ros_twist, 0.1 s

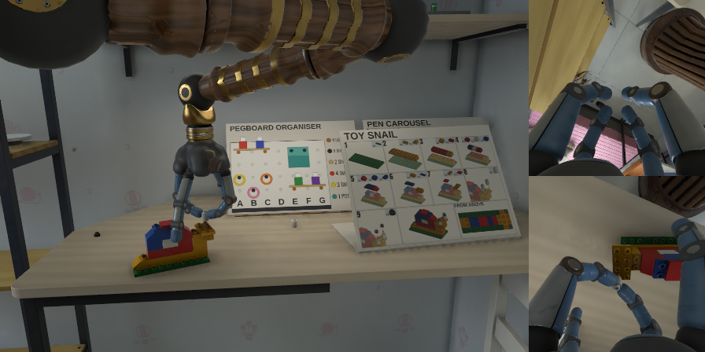R 569 -209 86, 0 0 -100, 21 98 0, 10, tips 0 -14 162, 116 0 177, 0 15 162, -115 0 177. L 386 428 295, 0 0 -100, 0 -100 0, 30, tips 0 25 178, 25 0 178, 0 -25 178, -25 0 178. Camera -227 -487 374, 96 17 -23, 17 -99 -2

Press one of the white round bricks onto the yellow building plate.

right_twist: {linear: {x: 0.003, y: 0.010, z: -0.010}, angular: {x: 0.00, y: 0.00, z: 0.00}}
right_gripper: {position: 0.000}
right_thumb: {thumb_x: 0.000, thumb_y: 0.000, thumb_z: 0.000}
right_index: {index_x: 0.000, index_y: 0.000, index_z: 0.000}
right_middle: {middle_x: 0.000, middle_y: 0.000, middle_z: 0.000}
right_ring: {ring_x: 0.000, ring_y: 0.000, ring_z: 0.000}
left_twist: {linear: {x: 0.000, y: 0.000, z: 0.000}, angular: {x: 0.00, y: 0.00, z: 0.00}}
left_gripper: {position: 0.030}
left_thumb: {thumb_x: 0.000, thumb_y: 0.000, thumb_z: 0.000}
left_index: {index_x: 0.000, index_y: 0.000, index_z: 0.000}
left_middle: {middle_x: 0.000, middle_y: 0.000, middle_z: 0.000}
left_ring: {ring_x: 0.000, ring_y: 0.000, ring_z: 0.000}
